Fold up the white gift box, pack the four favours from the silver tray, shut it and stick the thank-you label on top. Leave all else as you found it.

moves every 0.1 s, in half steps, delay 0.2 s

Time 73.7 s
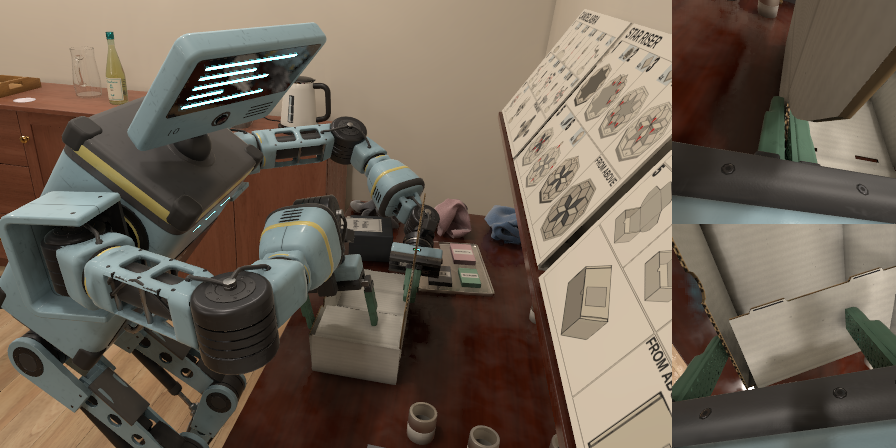C526 R508655454525597495595475480110e474603382 L543661484480537410402497521003e509607587

R503508505502498510500
R502508504502498510500
hold
R502504501
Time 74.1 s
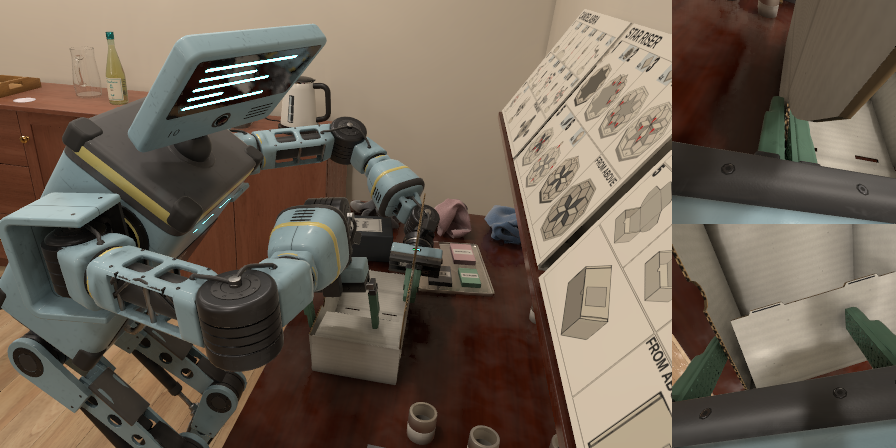C526 R508657455517598496596482479110e475603384 L543661484480538410402497521003e509607587

hold
hold
hold
hold
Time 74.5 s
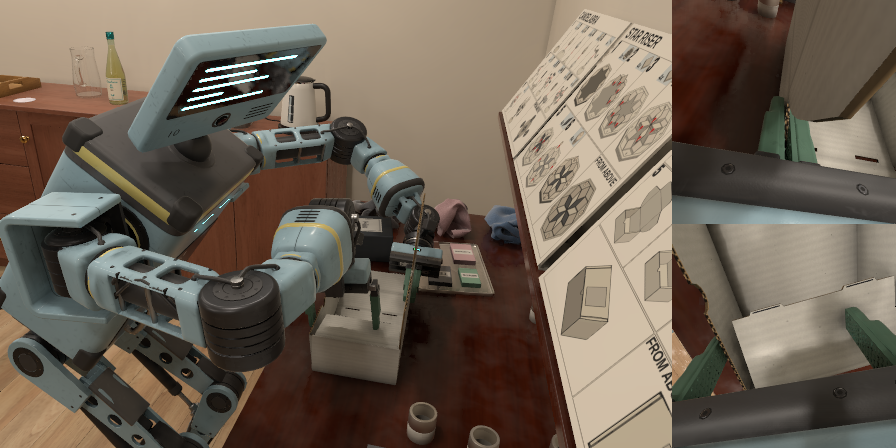C526 R508657455514599497597485479110e475604384 L543661484479538410402497521003e509607587

hold
R501506498500500503500
R504510495502500507500
R505512494501498508500
